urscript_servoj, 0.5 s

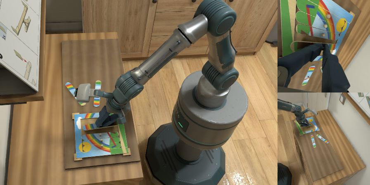R joints -11 19 110 -18 29 125, 611 70 61, 41 -8 -91, 89 -15 42, 7. Torso joints 45. Camera 800 729 1143, -28 -55 -78, -94 34 10
servoj([-0.1839, 0.3253, 1.9257, -0.3177, 0.5002, 2.1767])
rq_move(236)
set_torso([0.045])

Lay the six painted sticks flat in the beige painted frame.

servoj([-0.1921, 0.3516, 1.9277, -0.3401, 0.4719, 2.2167])
rq_move(239)
